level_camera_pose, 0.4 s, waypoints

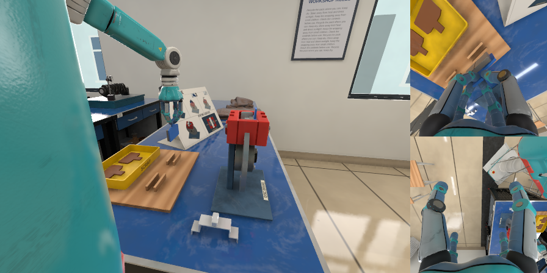R 355 -225 -107, 0 100 0, -55 0 84, 126, tips 0 -73 123, 72 0 123, 0 72 123, -72 0 123. L -123 173 631, 1 100 0, 21 0 98, 17, tips 0 15 122, 7 0 123, 0 -16 122, -5 0 122. Base. Head 57 21. Camera 1158, 0 35 94, 100 0 0
R589444223500600500445500584126t500500500i500500500m500500500r500500500 L469543408501600500521500598017t500500500i500500500m500500500r500500500 B500500500 E500500

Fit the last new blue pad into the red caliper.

L476519403501600500556499583003t500474481i463500463m500536471r534500467
